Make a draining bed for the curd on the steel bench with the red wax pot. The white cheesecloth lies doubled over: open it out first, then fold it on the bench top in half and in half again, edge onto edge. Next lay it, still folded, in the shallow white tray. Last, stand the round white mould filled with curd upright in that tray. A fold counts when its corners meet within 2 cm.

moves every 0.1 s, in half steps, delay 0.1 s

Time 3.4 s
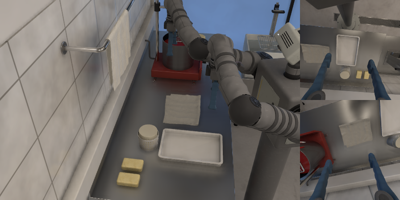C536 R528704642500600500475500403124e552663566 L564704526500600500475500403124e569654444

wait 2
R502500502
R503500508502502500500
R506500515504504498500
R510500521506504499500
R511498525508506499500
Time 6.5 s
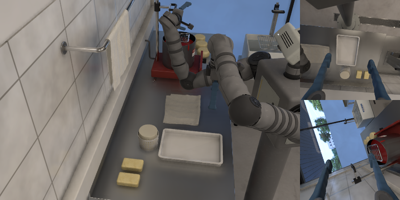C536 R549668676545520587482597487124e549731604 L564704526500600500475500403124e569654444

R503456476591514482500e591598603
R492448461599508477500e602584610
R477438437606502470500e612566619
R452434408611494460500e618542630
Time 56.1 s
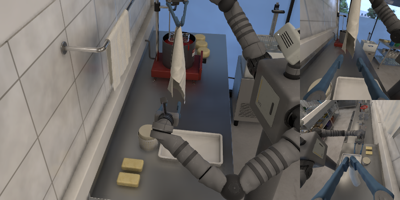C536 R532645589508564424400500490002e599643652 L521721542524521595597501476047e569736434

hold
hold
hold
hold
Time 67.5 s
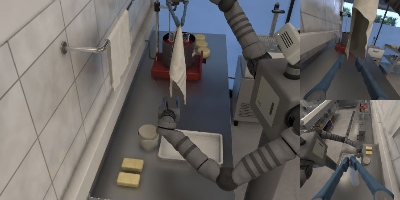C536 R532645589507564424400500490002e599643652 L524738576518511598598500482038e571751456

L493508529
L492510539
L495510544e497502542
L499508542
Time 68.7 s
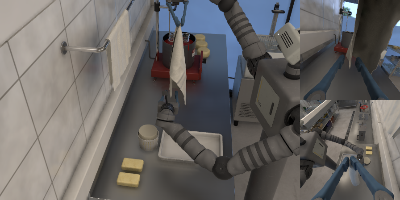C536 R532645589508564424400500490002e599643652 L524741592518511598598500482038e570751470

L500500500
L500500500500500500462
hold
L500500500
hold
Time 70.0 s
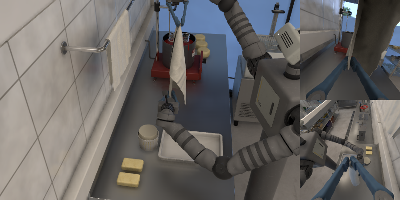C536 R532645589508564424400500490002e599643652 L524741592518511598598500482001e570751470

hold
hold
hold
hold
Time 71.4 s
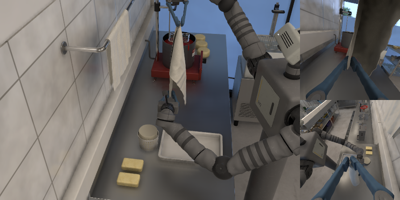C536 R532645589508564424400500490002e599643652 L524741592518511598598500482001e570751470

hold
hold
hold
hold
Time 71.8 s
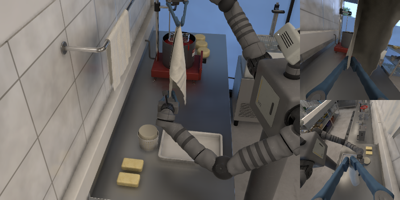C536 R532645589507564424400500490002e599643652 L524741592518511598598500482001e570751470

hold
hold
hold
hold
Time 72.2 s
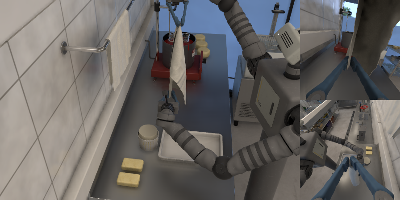C536 R532645589507564424400500490002e599643652 L524741592518511598598500482001e570751470

hold
hold
hold
hold
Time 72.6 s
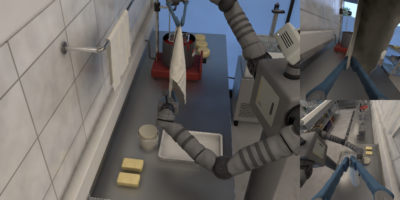C536 R532645589508564424400500490002e599643652 L524741592518511598598500482001e570751470

hold
hold
hold
hold
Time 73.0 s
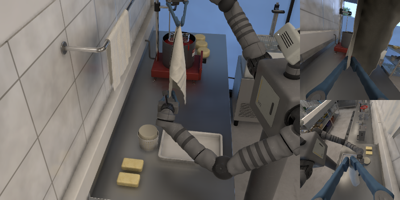C536 R532645589507564424400500490002e599643652 L524741592518511598598500482001e570751470

hold
hold
hold
hold
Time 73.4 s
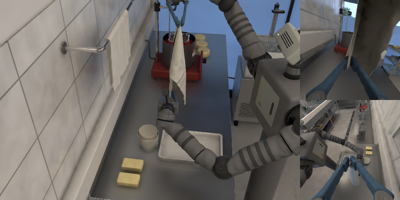C536 R532645589507564424400500490002e599643652 L524741592518511598598500482001e570751470

hold
hold
hold
hold
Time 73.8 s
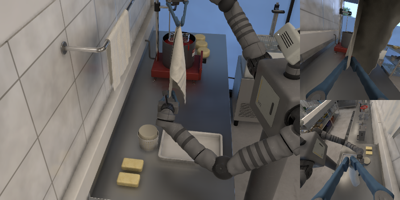C536 R532645589507564424400500490002e599643652 L524741592518511598598500482001e570751470

hold
hold
hold
hold
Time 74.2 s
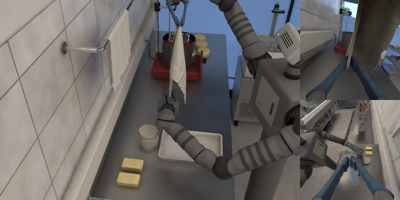C536 R532645589508564424400500490002e599643652 L524741592518511598598500482002e570751470

hold
hold
hold
hold
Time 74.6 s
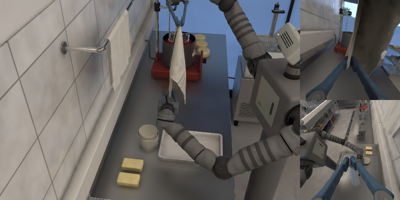C536 R532645589508564424400500490002e599643652 L524741592518511598598500482002e570751470

hold
hold
hold
hold
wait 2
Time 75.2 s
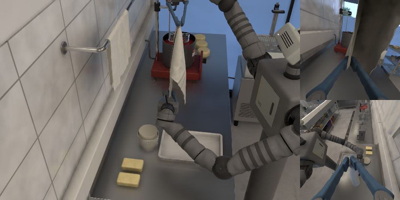C536 R532645589507564424400500490002e599643652 L524741592518511598598500482002e570751470

hold
hold
hold
hold
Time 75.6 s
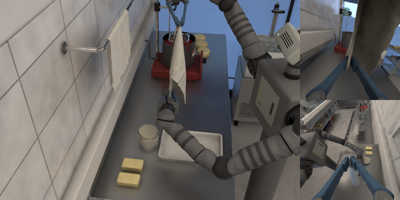C536 R532645589508564424400500490002e599643652 L524741592518511598598500482002e570751470

hold
hold
hold
hold
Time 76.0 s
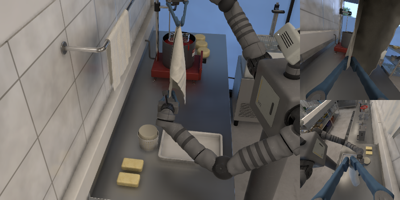C536 R532645589508564424400500490002e599643652 L524741592518511598598500482002e570751470

hold
hold
hold
hold
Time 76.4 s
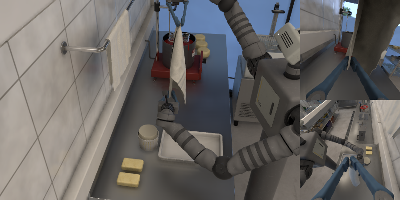C536 R532645589507564424400500490002e599643652 L524741592518511598598500482002e570751470

hold
hold
hold
hold
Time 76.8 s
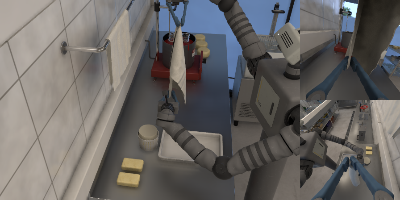C536 R532645589508564424400500490002e599643652 L524741592518511598598500482002e570751470

hold
hold
hold
hold
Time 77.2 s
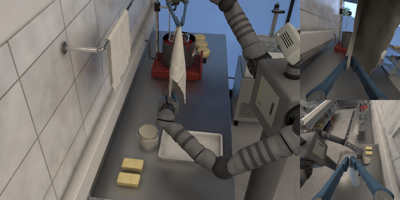C536 R532645589507564424400500490002e599643652 L524741592518511598598500482002e570751470

hold
hold
hold
hold
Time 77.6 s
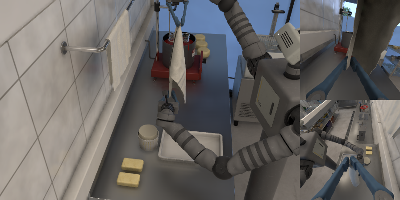C536 R532645589508564424400500490002e599643652 L524741592518511598598500482002e570751470

hold
hold
hold
hold
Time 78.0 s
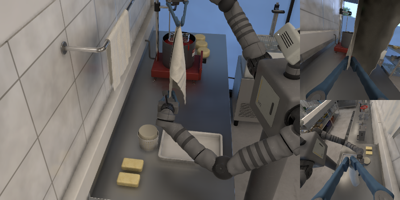C536 R532645589507564424400500490002e599643652 L524741592518511598598500482002e570751470

hold
hold
hold
hold
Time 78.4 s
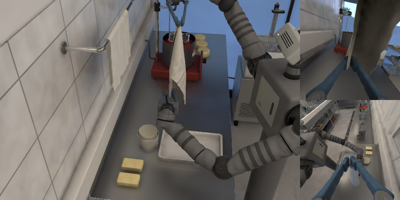C536 R532645589507564424400500490002e599643652 L524741592518511598598500482002e570751470

hold
hold
hold
hold
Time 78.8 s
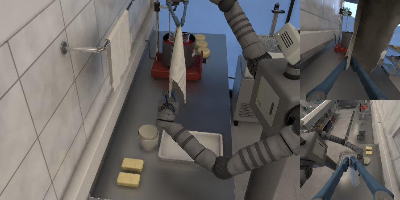C536 R532645589507564424400500490002e599643652 L524741592518511598598500482002e570751470

hold
hold
hold
hold
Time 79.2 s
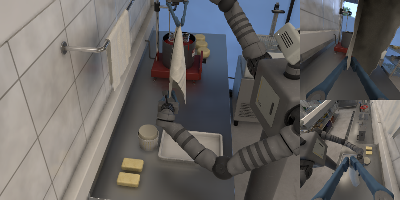C536 R532645589507564424400500490002e599643652 L524741592518511598598500482002e570751470

hold
hold
hold
hold
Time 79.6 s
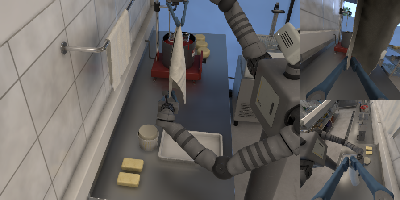C536 R532645589508564424400500490002e599643652 L524741592518511598598500482002e570751470

hold
hold
hold
hold
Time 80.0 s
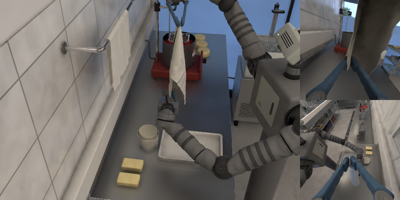C536 R532645589507564424400500490002e599643652 L524741592518511598598500482002e570751470

hold
hold
hold
hold
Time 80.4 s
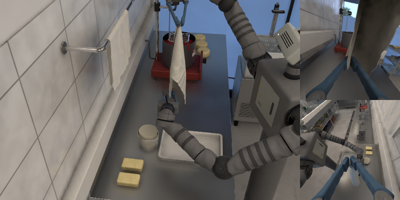C536 R532645589507564424400500490002e599643652 L524741592518511598598500482002e570751470

hold
hold
hold
hold
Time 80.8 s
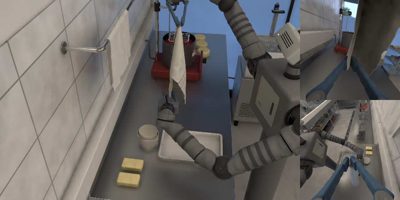C536 R532645589507564424400500490002e599643652 L524741592518511598598500482002e570751470

hold
hold
hold
hold
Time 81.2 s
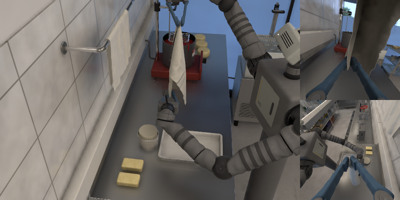C536 R532645589507564424400500490002e599643652 L524741592518511598598500482002e570751470

hold
hold
hold
hold
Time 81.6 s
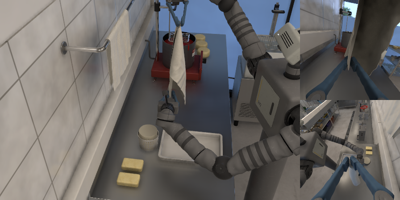C536 R532645589507564424400500490002e599643652 L524741592518511598598500482002e570751470

hold
hold
hold
hold
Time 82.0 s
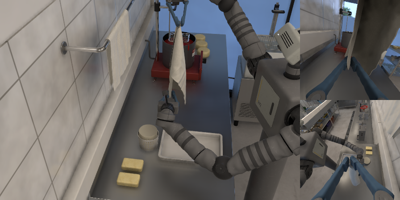C536 R532645589507564424400500490002e599643652 L524741592518511598598500482002e570751470

hold
hold
hold
hold
hold
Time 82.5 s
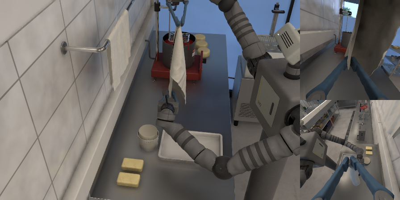C536 R532645589507564424400500490002e599643652 L524741592518511598598500482002e570751470

hold
hold
hold
hold
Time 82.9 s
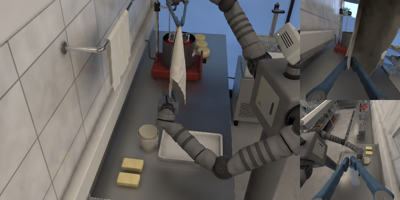C536 R532645589507564424400500490002e599643652 L524741592518511598598500482002e570751470

hold
hold
hold
hold
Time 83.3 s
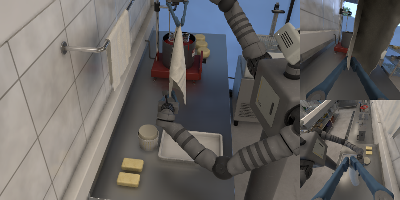C536 R532645589507564424400500490002e599643652 L524741592518511598598500482002e570751470

hold
hold
hold
hold
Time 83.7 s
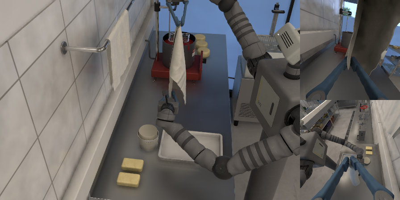C536 R532645589507564424400500490002e599643652 L524741592518511598598500482002e570751470

hold
hold
hold
hold
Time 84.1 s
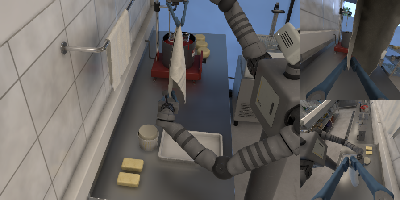C536 R532645589507564424400500490002e599643652 L524741592518511598598500482002e570751470

hold
hold
hold
hold
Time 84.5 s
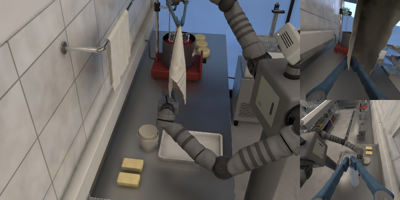C536 R532645589507564424400500490002e599643652 L524741592518511598598500482002e570751470

hold
hold
hold
hold
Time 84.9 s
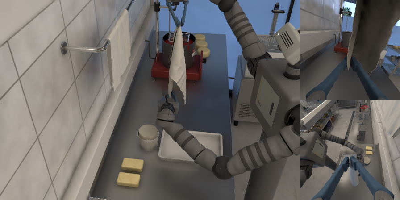C536 R532645589507564424400500490002e599643652 L524741592518511598598500482002e570751470

hold
hold
hold
hold
hold
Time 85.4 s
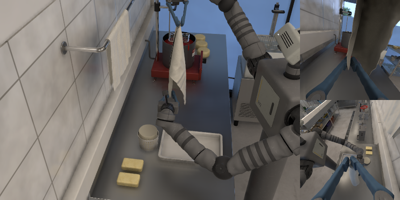C536 R532645589507564424400500490002e599643652 L524741592518511598598500482002e570751470

hold
hold
hold
hold
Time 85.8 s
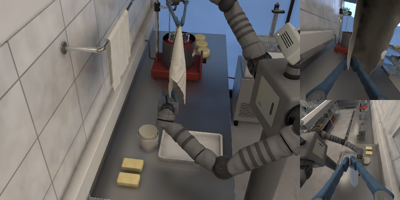C536 R532645589507564424400500490002e599643652 L524741592518511598598500482002e570751470

hold
hold
hold
hold
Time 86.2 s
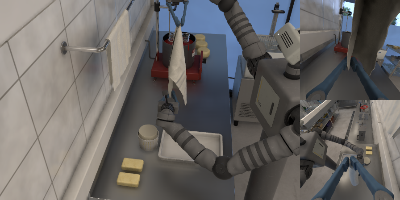C536 R532645589507564424400500490002e599643652 L524741592518511598598500482002e570751470

hold
hold
hold
hold
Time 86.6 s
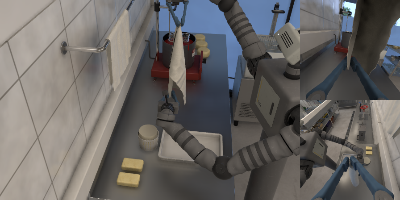C536 R532645589507564424400500490002e599643652 L524741592518511598598500482002e570751470

hold
hold
hold
hold
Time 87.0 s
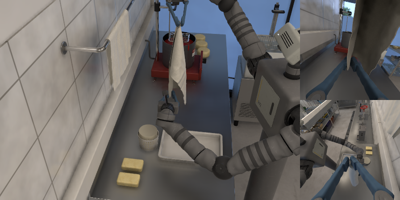C536 R532645589507564424400500490002e599643652 L524741592518511598598500482002e570751470

hold
hold
hold
hold
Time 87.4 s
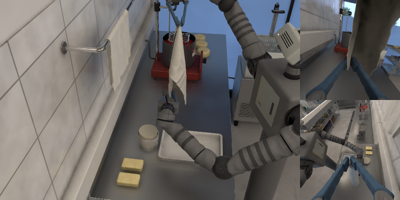C536 R532645589508564424400500490002e599643652 L524741592518511598598500482002e570751470

hold
hold
hold
hold
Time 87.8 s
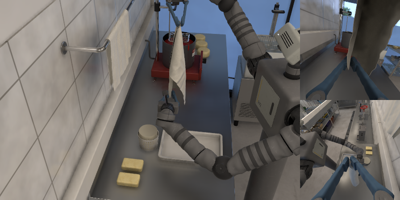C536 R532645589507564424400500490002e599643652 L524741592518511598598500482002e570751470

hold
hold
hold
hold
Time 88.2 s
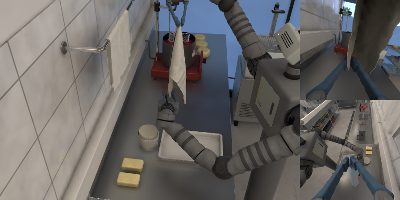C536 R532645589507564424400500490002e599643652 L524741592518511598598500482002e570751470

hold
hold
hold
hold
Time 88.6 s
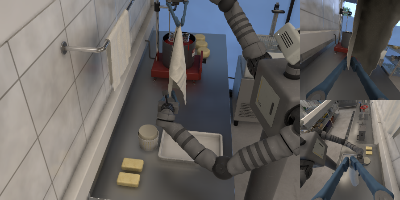C536 R532645589507564424400500490002e599643652 L524741592518511598598500482002e570751470

hold
hold
hold
hold
